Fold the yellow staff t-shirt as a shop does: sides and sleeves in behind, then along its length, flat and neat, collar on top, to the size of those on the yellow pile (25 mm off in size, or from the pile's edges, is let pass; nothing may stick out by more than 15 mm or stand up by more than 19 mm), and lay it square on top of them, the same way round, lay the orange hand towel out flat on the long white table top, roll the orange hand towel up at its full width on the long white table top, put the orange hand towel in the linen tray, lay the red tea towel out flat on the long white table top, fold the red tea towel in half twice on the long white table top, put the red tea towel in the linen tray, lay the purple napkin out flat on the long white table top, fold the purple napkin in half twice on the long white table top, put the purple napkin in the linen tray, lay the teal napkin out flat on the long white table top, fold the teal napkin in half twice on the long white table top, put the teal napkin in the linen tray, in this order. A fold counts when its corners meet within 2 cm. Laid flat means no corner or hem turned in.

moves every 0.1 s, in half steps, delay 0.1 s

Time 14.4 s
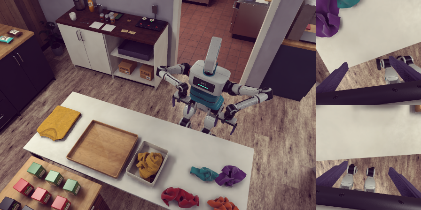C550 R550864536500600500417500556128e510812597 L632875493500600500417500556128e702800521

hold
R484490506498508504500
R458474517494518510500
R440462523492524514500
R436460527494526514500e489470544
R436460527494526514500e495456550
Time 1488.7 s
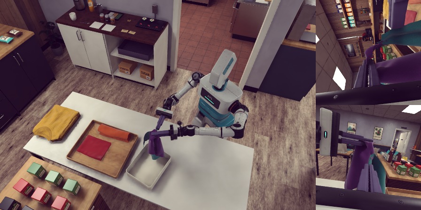C550 R500839470463505407407499537002e538889584 L492822447400504492504600499004e631805444

hold
hold
hold
hold
hold
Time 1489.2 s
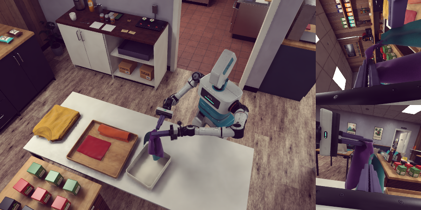C550 R500839471463505407407499537002e538889584 L492822447400504492505600499004e631805444

hold
hold
hold
hold
hold
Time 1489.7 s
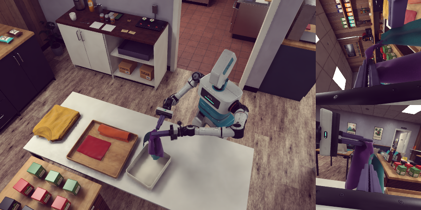C550 R500839471463505407407499537002e538889584 L492822447400504492505600499004e631805444

hold
hold
hold
hold
hold
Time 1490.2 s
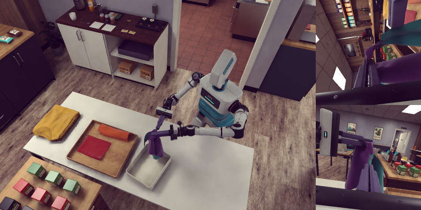C550 R500839471463505407407499537002e538889584 L492822447400504492505600499004e631805444

hold
hold
hold
hold
hold
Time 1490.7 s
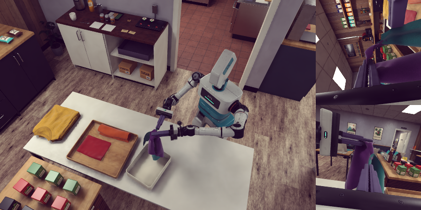C550 R500839471463505407407499537002e538889584 L492822447400504492505600499004e631805444

hold
hold
hold
hold
hold
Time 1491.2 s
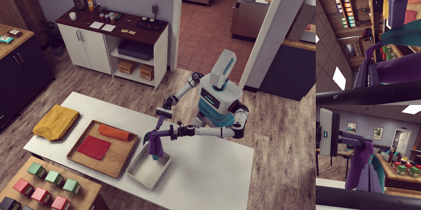C550 R500839471463505407407499537002e538889584 L492822447400504492505600499004e631805444

hold
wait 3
R502514508
R502516510
R502518512
R502518512
